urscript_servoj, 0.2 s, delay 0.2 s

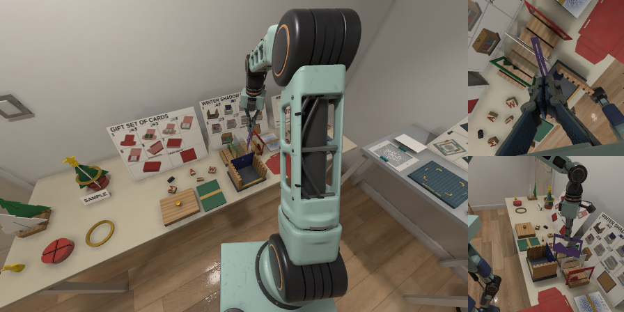R joints -3 33 1 85 -2 61 21, 589 23 251, 3 -2 -100, -30 -95 1, 1. Torso joints 405. Base. Camera -2 131 737, 65 -3 -76, -5 -100 0
servoj([-0.0452, 0.5770, 0.0093, 1.4769, -0.0303, 1.0592, 0.3707])
rq_move(254)
set_torso([0.405])
set_base([0.000, 0.000, 0.0000])

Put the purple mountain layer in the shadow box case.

servoj([-0.1885, 0.4506, -0.1044, 1.6895, 0.0029, 0.9764, 0.8956])
rq_move(255)
set_base([0.000, 0.000, 0.0001])
